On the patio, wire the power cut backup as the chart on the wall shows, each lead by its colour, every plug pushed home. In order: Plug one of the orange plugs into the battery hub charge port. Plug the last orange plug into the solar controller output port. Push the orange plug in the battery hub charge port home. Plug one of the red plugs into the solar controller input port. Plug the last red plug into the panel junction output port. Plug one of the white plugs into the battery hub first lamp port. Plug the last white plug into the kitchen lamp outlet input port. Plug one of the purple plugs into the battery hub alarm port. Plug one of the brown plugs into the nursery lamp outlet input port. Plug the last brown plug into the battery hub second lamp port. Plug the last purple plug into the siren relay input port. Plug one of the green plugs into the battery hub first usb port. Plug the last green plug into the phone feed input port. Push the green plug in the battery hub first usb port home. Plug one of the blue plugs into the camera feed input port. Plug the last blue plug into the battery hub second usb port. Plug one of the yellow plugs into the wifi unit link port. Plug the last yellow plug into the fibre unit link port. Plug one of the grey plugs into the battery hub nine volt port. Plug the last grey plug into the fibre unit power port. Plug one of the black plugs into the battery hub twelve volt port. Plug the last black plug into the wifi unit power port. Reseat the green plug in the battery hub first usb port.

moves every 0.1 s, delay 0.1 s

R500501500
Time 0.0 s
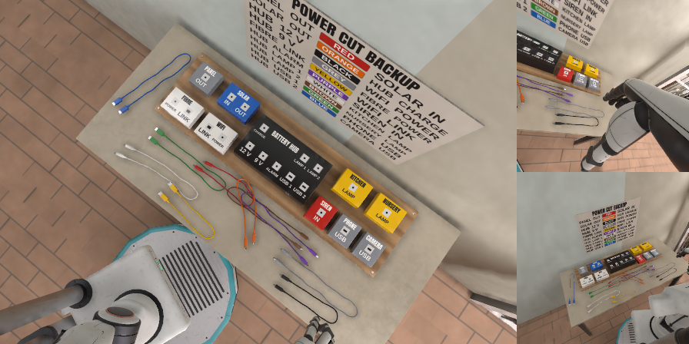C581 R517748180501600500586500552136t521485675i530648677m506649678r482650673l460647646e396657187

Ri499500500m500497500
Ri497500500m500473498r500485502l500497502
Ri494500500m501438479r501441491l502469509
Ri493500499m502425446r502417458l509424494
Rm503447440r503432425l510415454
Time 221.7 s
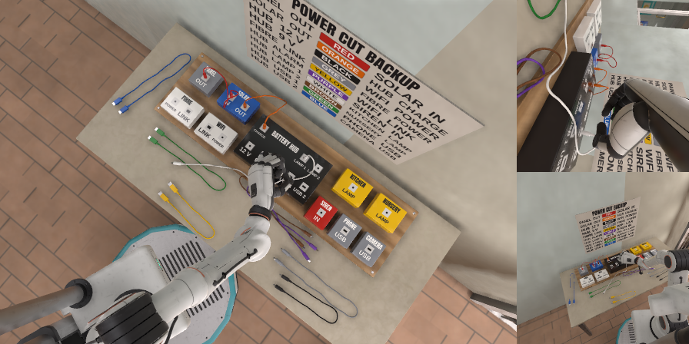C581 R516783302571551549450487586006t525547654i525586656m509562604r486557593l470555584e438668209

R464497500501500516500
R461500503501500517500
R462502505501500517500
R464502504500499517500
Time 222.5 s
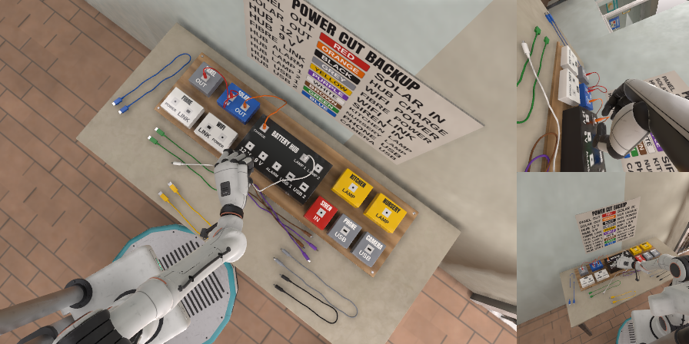C581 R483783303540577550462465586007t524546655i525587657m509561605r486557594l470555584e424662204

R464504505498500516500
R461505505497499517500
R461505504497499517500
R461505504496499517500
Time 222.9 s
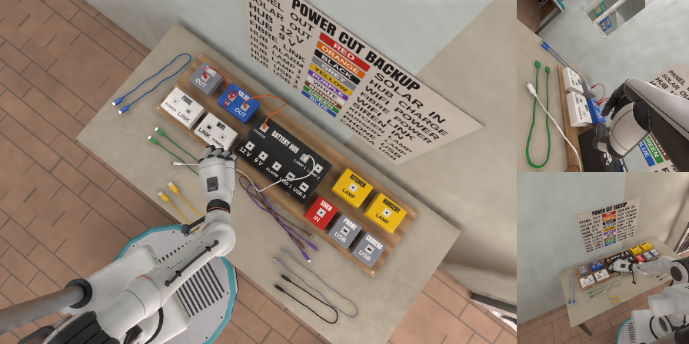C581 R466784305520586546471460587007t524546655i525587657m509561605r486557594l470555584e421661204

R465508504495500516500
R470512502495501515500
R472517500494501515500
R474520499493501516500
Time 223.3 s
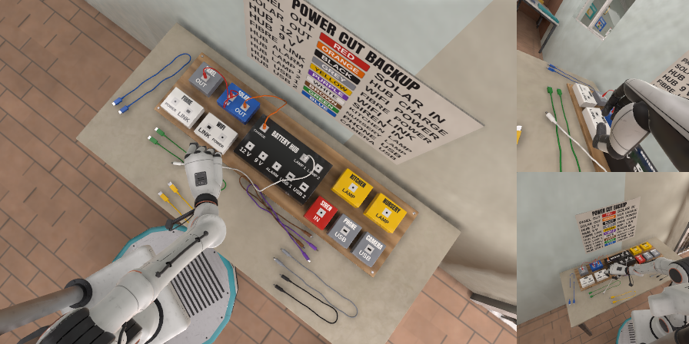C581 R449788307499592540482461590007t524546655i525587657m509561605r486557594l470555584e419661205

R477521499492502515500
R478520499492502514500
R476522498491502514500
R476523498490503514500
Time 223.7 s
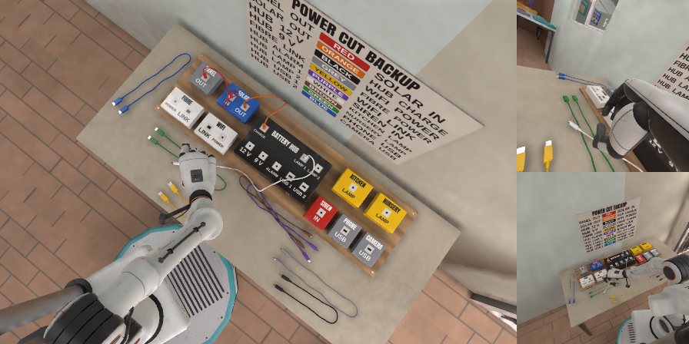C581 R437796306479593529492469595007t524546655i525587657m509561605r486557594l470555584e422663211

R478521498491503513500
R482517498493502510500
R487513498495501507500
R491510498497501504500
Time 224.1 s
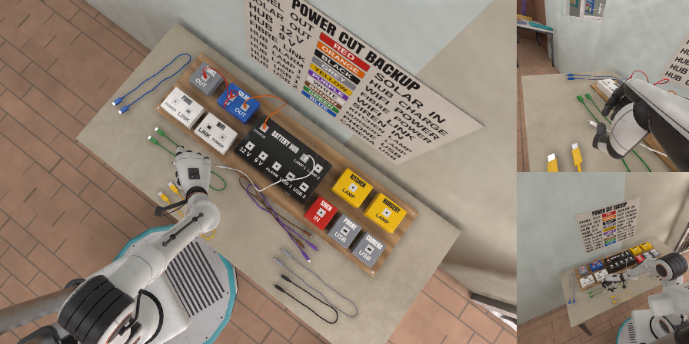C581 R427804305462591517501481598007t524546655i525587657m509561605r486557594l470555584e425667218

R496505498499501502500
hold
hold
R500501500
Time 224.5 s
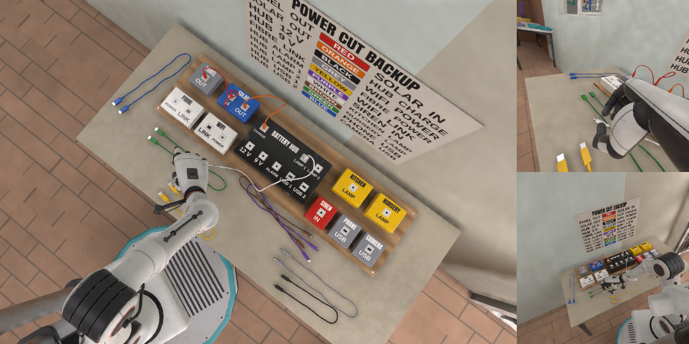C581 R425807304458590515503484599007t524546655i525587657m509561605r486557594l470555584e426668220

hold
R500503500
R500504501
R500506503500501500500
R500508504
R501510504500502500500
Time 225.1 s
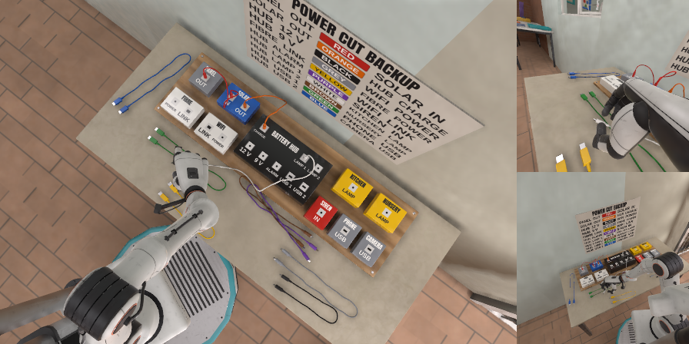C581 R425808305458590515503485599007t524546655i525587657m509561605r486557594l470555584e426668221

R501510505
R500511506500502499500
R500511506500502499500
R500511505500502500500
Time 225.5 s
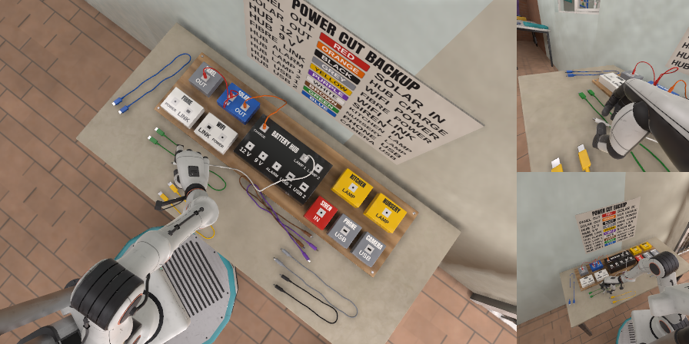C581 R425812307459590516505485599007t524546655i525587657m509561605r486557594l470555584e428671225

R500510506500502500500
R500509505500502500500
R500508504500502499500
R500506502
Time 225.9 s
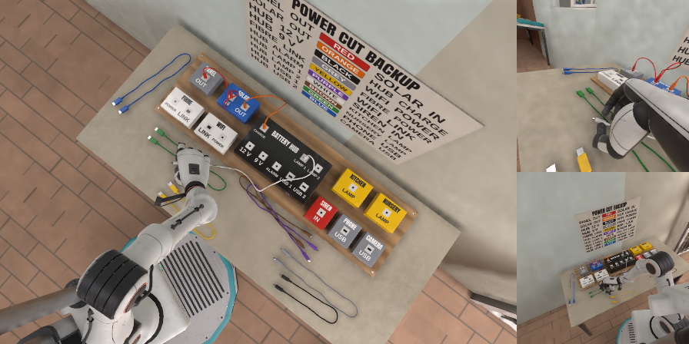C581 R425816310459590516508486599007t524546655i525587657m509561605r486557594l470555584e429673229

R500504501500501500500
hold
hold
hold
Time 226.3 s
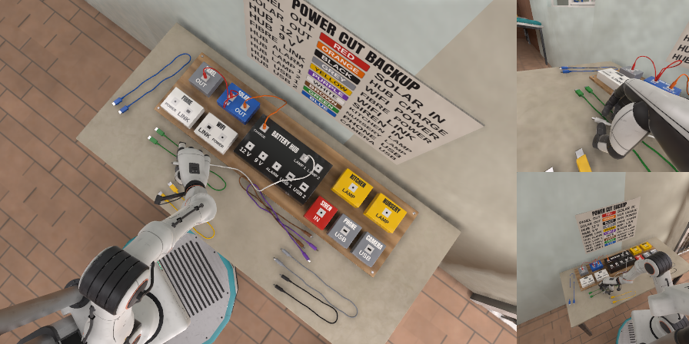C581 R425818311460590517509486599007t524546655i525587657m509561605r486557594l470555584e429674230

hold
hold
R500502499
hold
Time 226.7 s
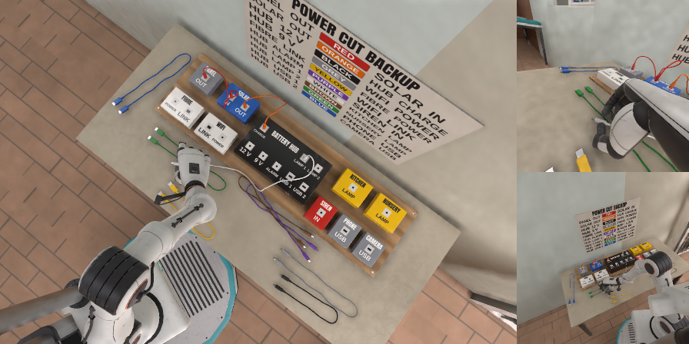C581 R425817311460590517509486599007t524546655i525587657m509561605r486557594l470555584e429674230

R500503500
hold
hold
R500502499
